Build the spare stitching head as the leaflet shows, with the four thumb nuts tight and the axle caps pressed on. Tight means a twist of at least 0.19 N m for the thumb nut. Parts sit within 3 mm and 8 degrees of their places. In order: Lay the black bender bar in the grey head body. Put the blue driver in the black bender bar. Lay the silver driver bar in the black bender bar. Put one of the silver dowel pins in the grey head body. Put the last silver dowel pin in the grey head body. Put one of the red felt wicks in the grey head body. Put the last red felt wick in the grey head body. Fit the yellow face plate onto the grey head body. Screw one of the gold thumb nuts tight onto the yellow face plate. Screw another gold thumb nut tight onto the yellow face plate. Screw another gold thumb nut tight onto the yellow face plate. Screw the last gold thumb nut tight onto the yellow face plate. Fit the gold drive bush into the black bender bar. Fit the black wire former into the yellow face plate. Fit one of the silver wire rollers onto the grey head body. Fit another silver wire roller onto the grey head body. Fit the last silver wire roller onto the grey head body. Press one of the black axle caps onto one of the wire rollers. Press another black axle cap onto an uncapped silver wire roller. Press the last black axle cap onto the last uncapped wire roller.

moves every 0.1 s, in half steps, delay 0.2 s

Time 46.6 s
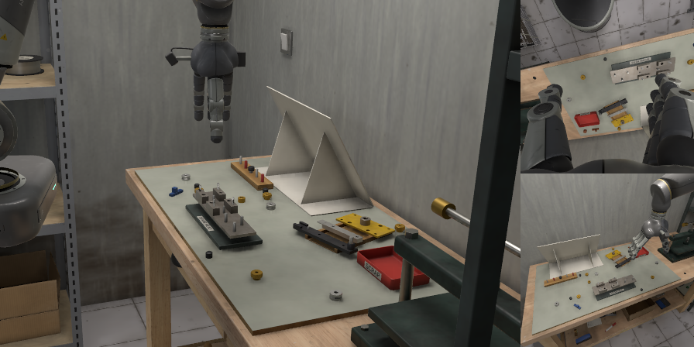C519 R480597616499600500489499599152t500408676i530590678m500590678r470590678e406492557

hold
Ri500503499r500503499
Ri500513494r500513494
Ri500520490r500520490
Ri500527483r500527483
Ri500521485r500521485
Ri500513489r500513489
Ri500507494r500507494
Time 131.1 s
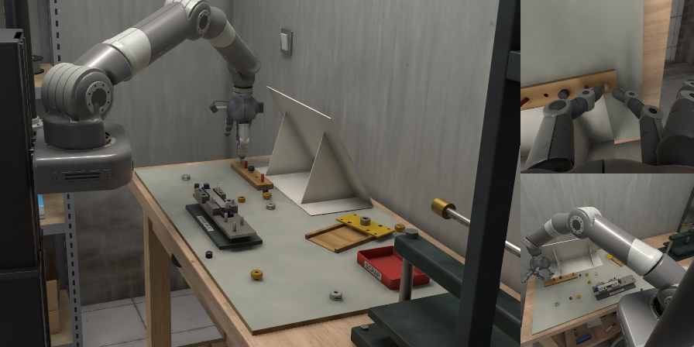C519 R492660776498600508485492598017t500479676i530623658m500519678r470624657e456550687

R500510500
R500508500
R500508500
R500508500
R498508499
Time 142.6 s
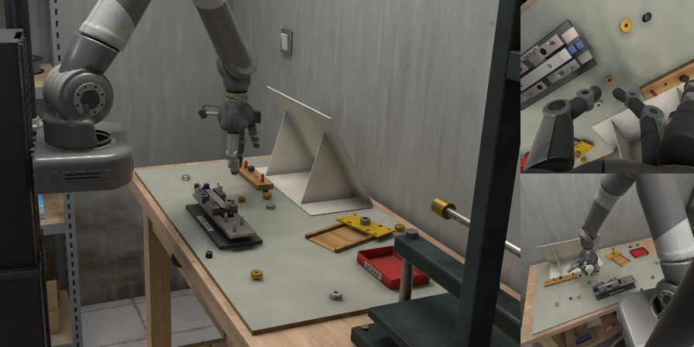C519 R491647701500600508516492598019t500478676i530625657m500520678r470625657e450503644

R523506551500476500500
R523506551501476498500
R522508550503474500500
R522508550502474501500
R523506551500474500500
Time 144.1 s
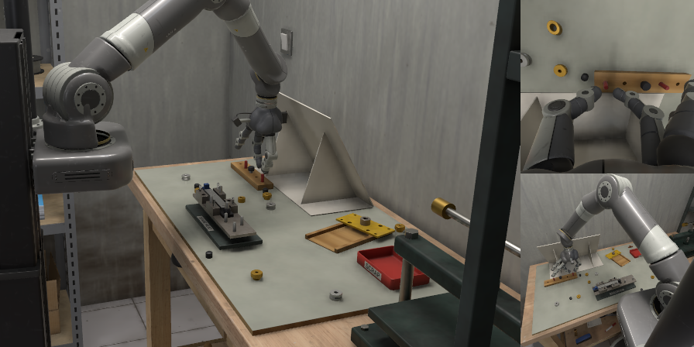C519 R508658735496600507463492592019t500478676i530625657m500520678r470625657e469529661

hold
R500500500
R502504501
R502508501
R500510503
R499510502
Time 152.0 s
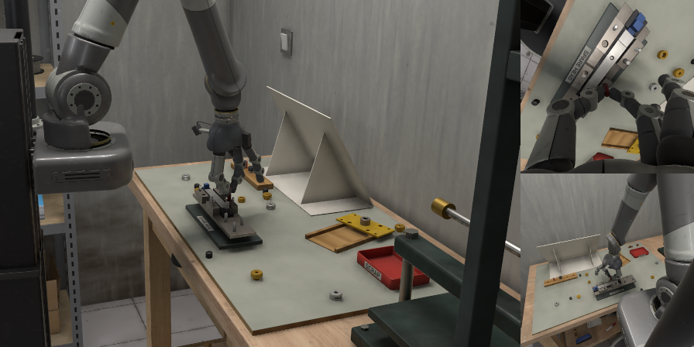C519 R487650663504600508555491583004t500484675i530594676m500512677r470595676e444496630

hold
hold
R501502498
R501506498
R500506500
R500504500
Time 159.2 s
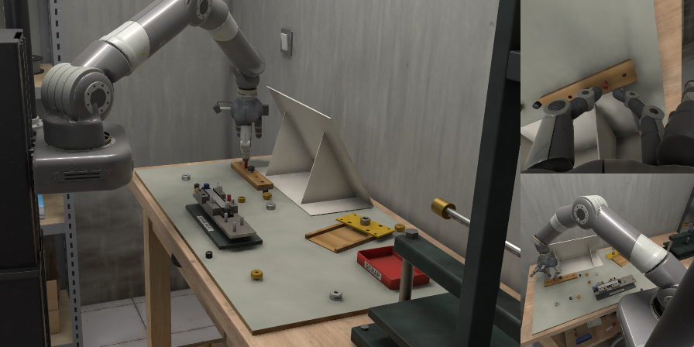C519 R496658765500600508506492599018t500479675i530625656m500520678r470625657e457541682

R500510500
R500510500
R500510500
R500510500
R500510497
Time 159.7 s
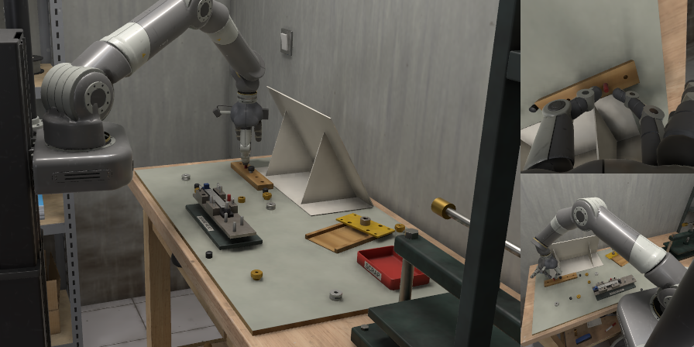C519 R496661765500600508506492599018t500479675i530625656m500520678r470625657e457543682

R500510497
R501510498
R500506500
R500502500
hold
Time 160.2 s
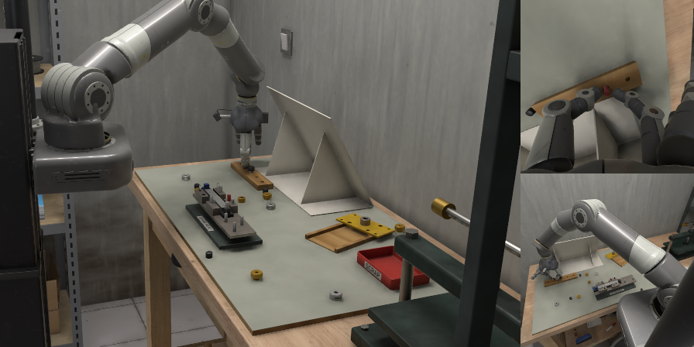C519 R496664765500600508506492599018t500479675i530625656m500520678r470625657e458544683

hold
Rt500504500m500496500
hold
Rm500496500
Rt500504500m500496500
Rm500496500
Rt500504500m500496500
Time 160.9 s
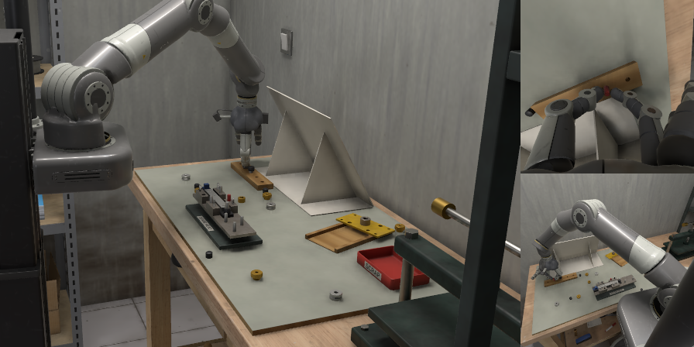C519 R496664765500600508506492599009t500483675i530625656m500515678r470625657e458544683

Rt500501500i500499501m500497499
Rt500505498i500495505m500491496r500495504
Rt500509496i500493506m500485493r500493506
Rt500510496i500493506m500484493r500492506
Rt500511496i500492506m500484493r500492506
Ri500492506r500492506
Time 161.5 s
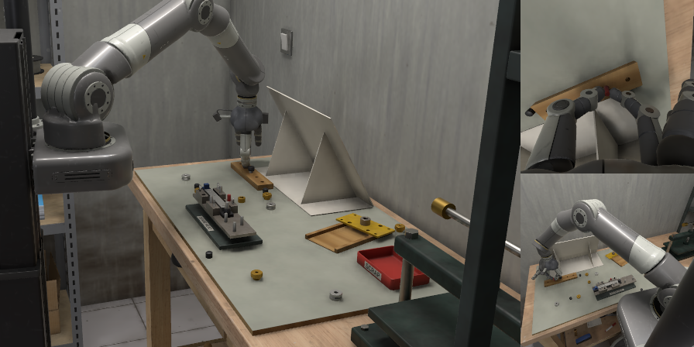C519 R496664765500600508506492599005t500485675i530620661m500513677r470619661e458544683

Rt500510496i500492506r500492505
Ri500492505r500492505
Ri500492505r500492505
R500498500i500493504r500492505
R500494500i500493504r500492505
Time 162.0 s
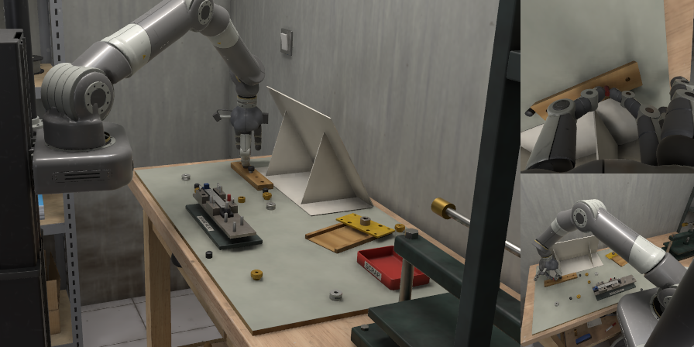C519 R496664765500600508506492599004t500485675i530608670m500513677r470607670e458544683

R500484500r500492504
R500474500
R495466496i500497501
R485458493
R471454488i500497501r500498501
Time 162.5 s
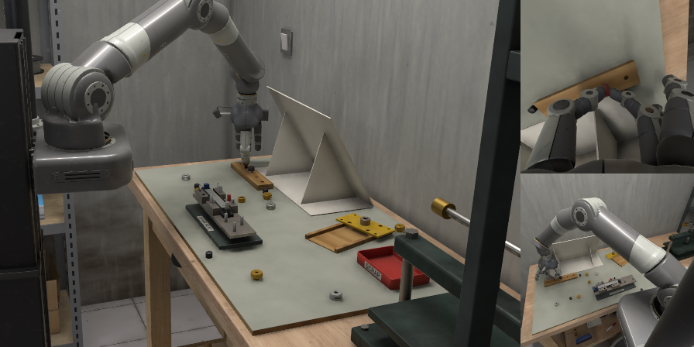C519 R496661765500600509506492599004t500485675i530600674m500513677r470597676e458543682

R455454483i500496501
R451460469500502500500
R457468451499506502500
R469476435499510502500
R481486427499512502500
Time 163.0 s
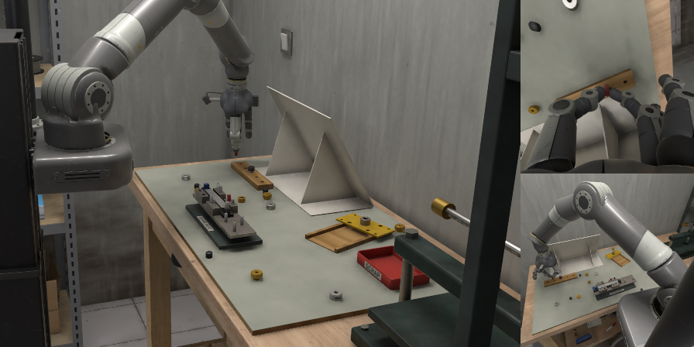C519 R486648759500600509507491599004t500485675i530594676m500513677r470594677e451526675

R487492423499512502500
R488494422499514502500
R488494422499514502500
R488494422500514500500
R488494422498514499500
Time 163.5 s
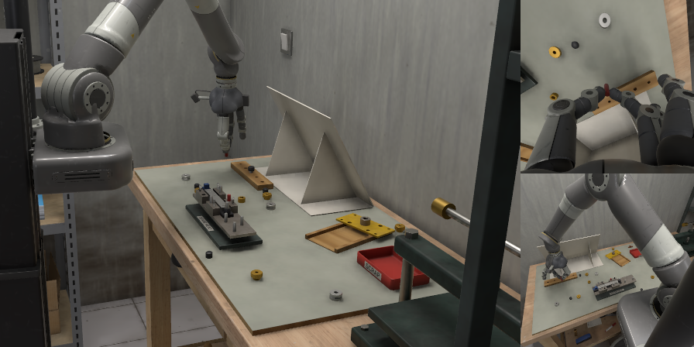C519 R481645738501600509519491598004t500485675i530594676m500513677r470594677e447512662

R487494423499512502500
R487494423499512502500
R485494422499514502500
R483494421499514502500
R483494421497514500500
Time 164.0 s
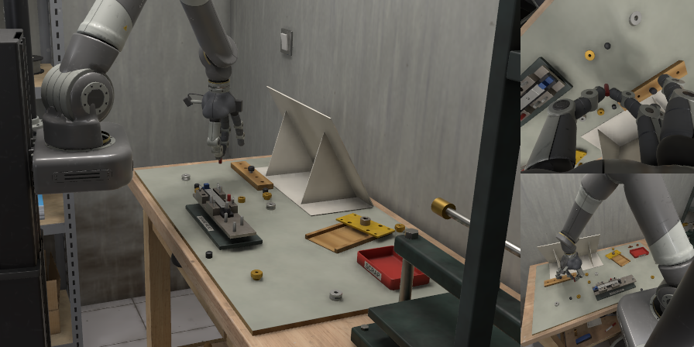C519 R478644716502600509531490594004t500485675i530594676m500513677r470594677e441502650

R486494420498512499500
R488494422500514500500
R487494423499514502500
R487494423499514502500
R485496425499512502500
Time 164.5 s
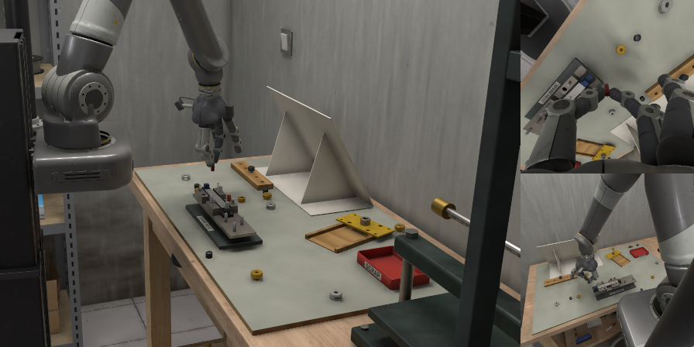C519 R474642693503599509544490589004t500485675i530594676m500513677r470594677e434495638

R486496428497512500500
R490504441498510499500
R492518461500506500500
R496528479499504502500
R499532492
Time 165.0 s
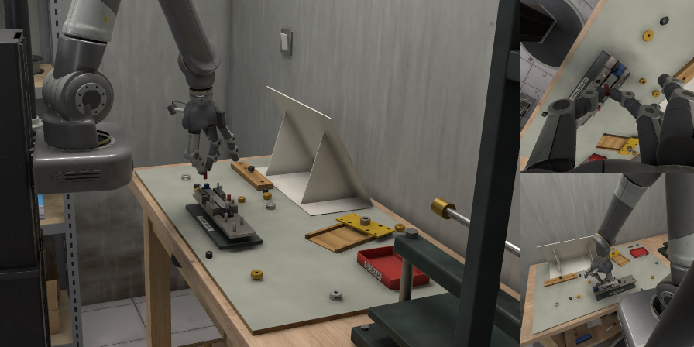C519 R471642675505599509553490584004t500485675i530594676m500513677r470594677e430491630

R501528498
R502518501
R500508500
R501502498
hold
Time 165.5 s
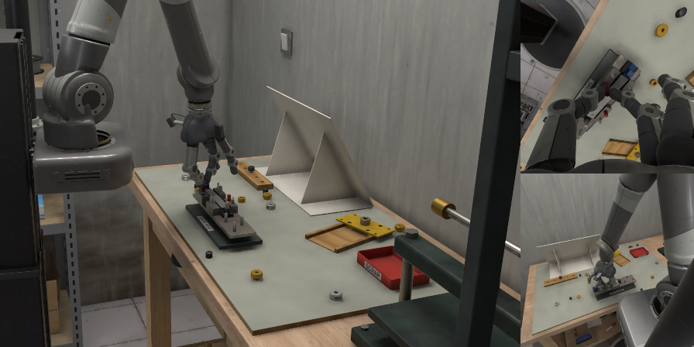C519 R470649673504600508554491583004t500485675i530594676m500513677r470594677e435494634

R500500500
hold
hold
R500502500
R501504498
R501506498
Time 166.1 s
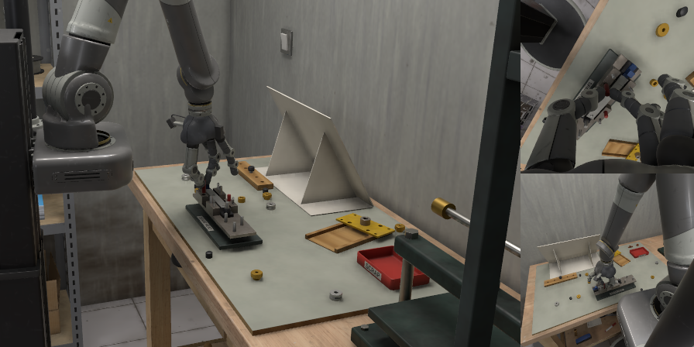C519 R470649673504600508554491583004t500485675i530594676m500513677r470594677e435494634

R498506499
R498506499
R500504500
R500504500
R500504500
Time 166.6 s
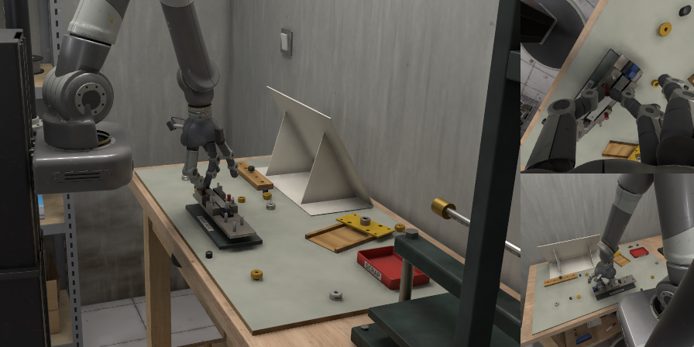C519 R470651672504600508554491583004t500485675i530594676m500513677r470594677e436494635

R500504500
R500504500
R500504500
R500506500
R500506500
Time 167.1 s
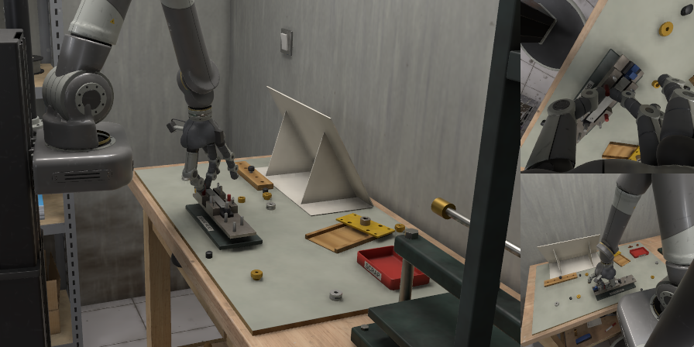C519 R470652673504600508554491583004t500485675i530594676m500513677r470594677e437495636

R500504500t500511495m500485494
R500504500
R501504498
R501504498
R500504500
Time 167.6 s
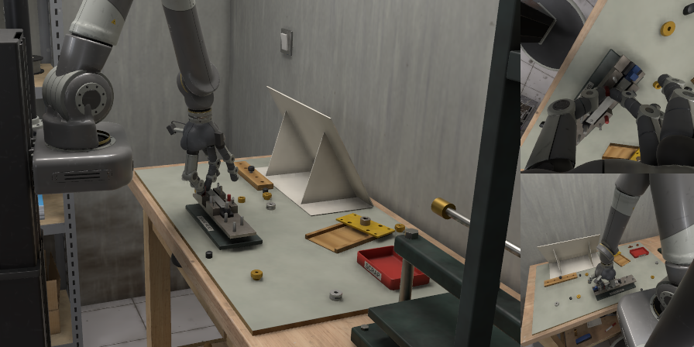C519 R471653673504600508554491583004t500485675i530594676m500513677r470594677e438496637

hold
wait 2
Rt500505498m500492497
Rt500500501m500499500
Rt500498500m500501500
Rt500497500m500502500
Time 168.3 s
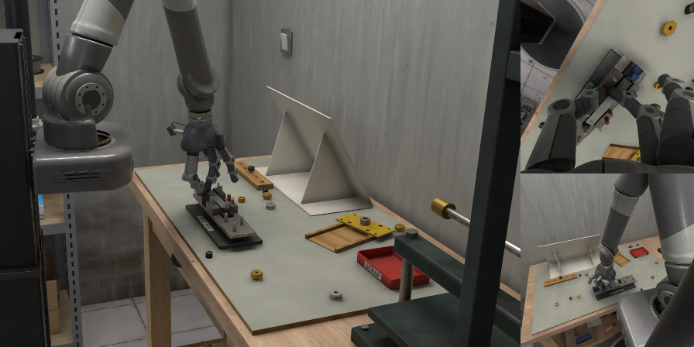C519 R471654673504600508554491583005t500485675i530594676m500513678r470594677e439496638

Rt500497499m500503499
Rt500497500i500502499m500503500r500502499
Ri500510495m500503500r500510495
Rt500498500i500516492r500517491
Rt500498500i500521488m500502500r500517490
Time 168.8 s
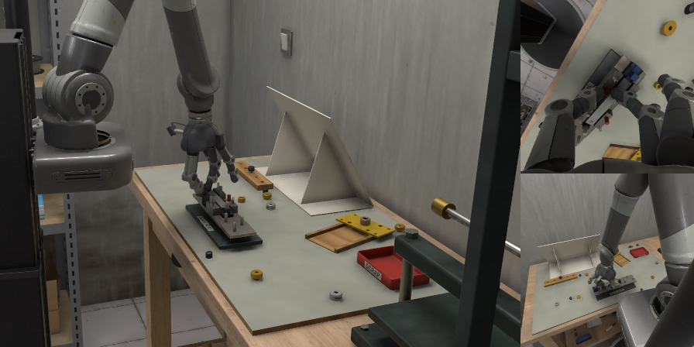C519 R471654673504600508554491583012t500481675i530595676m500517678r470595676e439496638

Ri500515490r500516489
Ri500513490r500514490
Rt500499500i500509493r500510492
Rr500506495
R500496500
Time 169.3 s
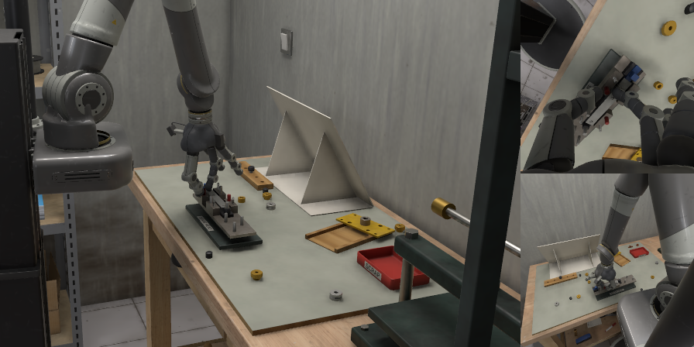C519 R471654673504600508554491583017t500479675i530620661m500519678r470620661e439496638

R500490500i500501499
R500478500r500501499
R498466499
R509460495
R530460485
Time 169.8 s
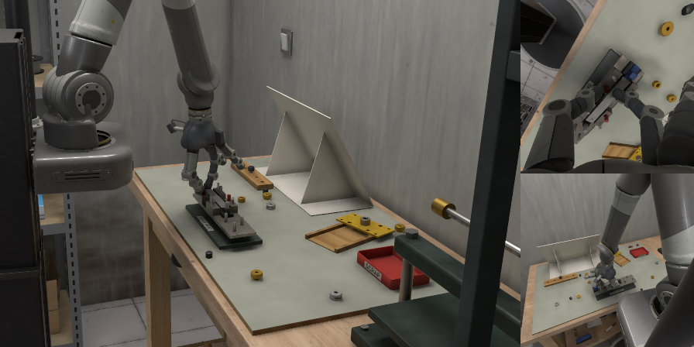C519 R471651673504600508554491583017t500479675i530624657m500519678r470624657e437495636

R532470485499502502500
R518486494
hold
R500500500
hold
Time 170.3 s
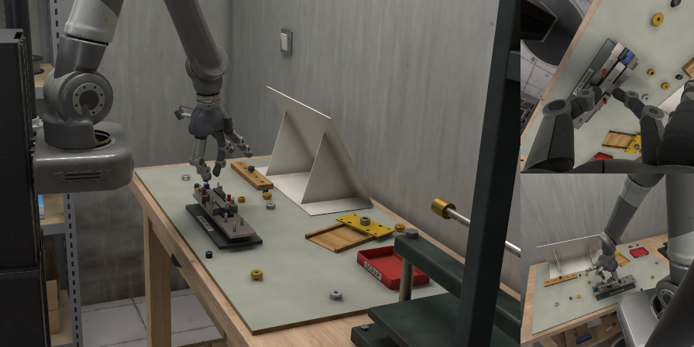C519 R476643670503600508555491583017t500479675i530625657m500519678r470625657e432492629

R502500497t500491500m500509500
R508500496
R517502491
R530502485
R542502479499502502500
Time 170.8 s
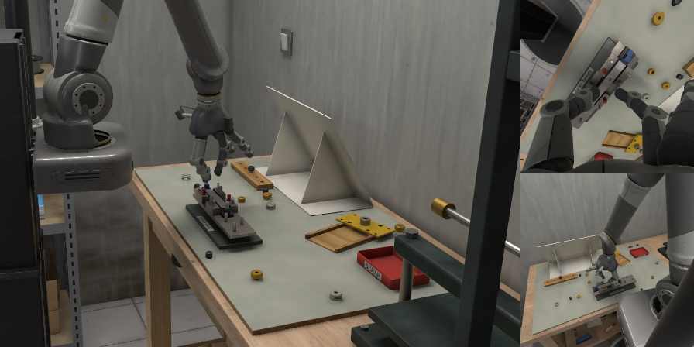C519 R477643670504600508555492583031t500472675i530625657m500527678r470625657e433492629

R552502472
R563502468497502500500
R570502466497502500500
R573502466497502500500
R575504463497504500500
